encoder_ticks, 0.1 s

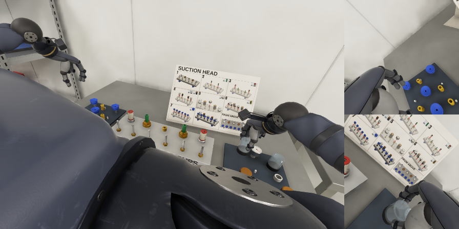R joints 53 77 -58 112 64 -56 29, 524 -361 99, 0 0 -100, 99 16 0, 35, tips 15 22 124, 25 72 126, 6 73 125, -10 41 58, -22 41 52. L joints 54 78 -39 115 70 -75 33, 506 379 205, 0 0 -100, -100 2 0, 52, tips 15 -13 124, 24 -80 125, 6 -80 125, -10 -40 66, -21 -39 60. Torso joints 706. Base. Camera 20 -189 489, 81 21 -55, 30 -95 8
2652,2918,1389,3317,2772,1413,2380,35,15,22,124,25,72,126,6,73,125,-10,41,58,-22,41,52,2658,2936,1599,3358,2844,1196,2418,52,15,-13,124,24,-80,125,6,-80,125,-10,-40,66,-21,-39,60,706,0,0,2048

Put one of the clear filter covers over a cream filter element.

2661,2917,1395,3322,2779,1399,2380,21,16,42,119,23,61,123,6,62,122,-10,42,57,-21,41,52,2657,2937,1599,3358,2845,1196,2418,52,15,-13,124,24,-80,126,6,-80,125,-10,-40,67,-22,-39,60,706,0,0,2048
